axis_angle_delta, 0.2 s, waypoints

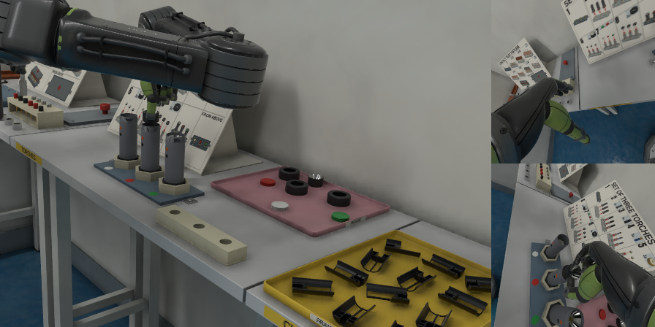R 417 -191 136, 0 1 -100, 82 58 1, 17, tips 17 24 107, 17 67 108, 6 45 62, -10 43 56, -22 42 51. L 391 216 181, 0 -1 -100, -100 0 0, 96, tips 15 12 123, 21 -106 124, 4 -106 125, -13 -107 122, -28 -104 102. Base. Camera -523 -881 422, 85 42 -31, 46 -88 7

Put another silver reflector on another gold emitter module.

right position: 0.0 0.0 -0.2; rotation: -0.36 0.93 0.00 0.6; gripper: 0.2; thumb: 0.0 0.3 -0.2; index: 0.1 -0.6 -0.2; middle: 0.0 -0.1 0.1; ring: 0.0 0.0 0.0; little: 0.1 0.0 0.0
left position: 0.0 0.0 0.0; rotation: 0.91 -0.40 -0.07 0.1
base: 0.0 0.0 0.0
